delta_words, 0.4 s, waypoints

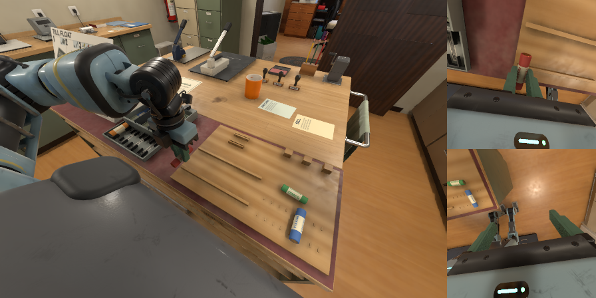R 350 145 -59, 0 100 0, 85 0 -52, 110. L -120 334 270, 0 100 0, 85 -1 -52, 19. Base. Head 32 49. Camera 402, 0 75 66, 100 0 0

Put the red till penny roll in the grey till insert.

R right 0 L left 122 down 2 away 69 tipaway 0 close 19 E499500
